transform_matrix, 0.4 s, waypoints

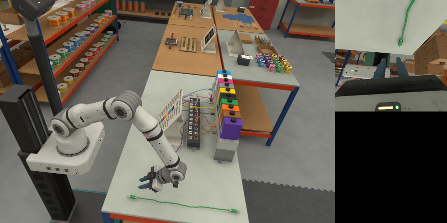R 453 -149 95, -74 7 -67, 5 -99 -15, 27. Base. Camera 568 -785 1066, -2 78 -62, 99 8 7
matrix: 0.674 0.045 -0.737 0.453 0.142 -0.987 0.070 -0.149 -0.725 -0.152 -0.672 0.095; gripper: 0.027
base: 0.000 0.000 0.000

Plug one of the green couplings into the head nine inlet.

matrix: 0.578 -0.018 -0.816 0.420 -0.005 -1.000 0.019 -0.173 -0.816 -0.007 -0.578 0.075
